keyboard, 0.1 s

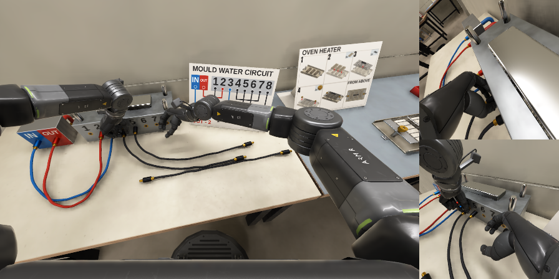R -178 502 432, -55 77 -33, -52 -1 86, 34, tips 14 23 125, 24 71 125, 6 72 125, -10 40 66, -21 39 60. L -368 536 450, 15 98 13, 97 -17 20, 13, tips 15 -31 125, 24 -59 126, 6 -59 125, -10 -43 56, -22 -42 51. Base. Head 0 52. Camera 592, 0 79 61, 100 0 0

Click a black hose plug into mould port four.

R> x1 L> a1 w1 x13
